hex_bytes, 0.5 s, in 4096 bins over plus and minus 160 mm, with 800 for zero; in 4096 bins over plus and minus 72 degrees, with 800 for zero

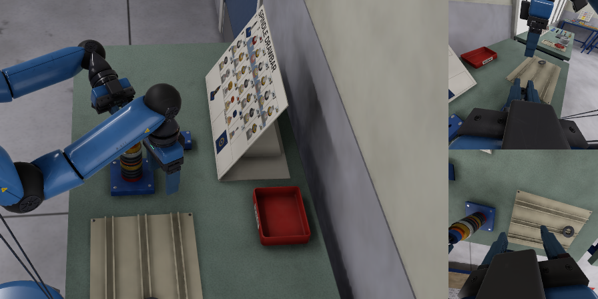R -65 1124 1006, 0 100 0, 54 0 -84, 71. L -152 1127 1159, 51 35 -79, -84 0 -55, 14. Base. Camera 2175, 5 71 70, 100 -6 0

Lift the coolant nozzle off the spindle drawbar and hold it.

8008008008008008003FB8B48047C1800800800FED800800800
